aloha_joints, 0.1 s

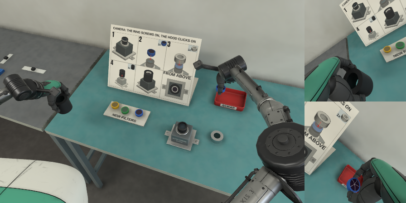R joints -47 128 37 74 95 -43 38, 647 -436 972, 0 0 -100, 96 -29 0, 18, tips 14 24 124, 15 69 125, 6 45 62, -10 42 56, -22 41 51. L joints 98 52 -87 100 66 -64 43, 595 179 972, 0 0 -100, -99 17 0, 49, tips 15 -13 124, 24 -78 125, 7 -77 126, -10 -43 56, -22 -42 51. Torso joints 232. Camera 30 -218 1636, 64 5 -77, 1 -100 -6
[1.714, 0.913, -1.526, 1.745, 1.160, -1.118, 0.749, 0.51, 0.015, -0.013, 0.124, 0.024, -0.078, 0.125, 0.007, -0.077, 0.126, -0.010, -0.043, 0.056, -0.022, -0.042, 0.051, -0.821, 2.236, 0.648, 1.289, 1.660, -0.743, 0.657, 0.19, 0.014, 0.024, 0.124, 0.015, 0.069, 0.125, 0.006, 0.045, 0.062, -0.010, 0.042, 0.056, -0.022, 0.041, 0.051, 0.232]

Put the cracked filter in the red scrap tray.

[1.714, 0.913, -1.526, 1.744, 1.161, -1.118, 0.749, 0.36, 0.018, -0.055, 0.111, 0.021, -0.056, 0.120, 0.006, -0.058, 0.120, -0.010, -0.043, 0.056, -0.022, -0.042, 0.051, -0.925, 2.305, 0.712, 1.052, 1.781, -0.775, 0.535, 0.03, 0.016, 0.036, 0.121, 0.017, 0.058, 0.122, 0.006, 0.044, 0.063, -0.011, 0.042, 0.056, -0.021, 0.041, 0.052, 0.232]
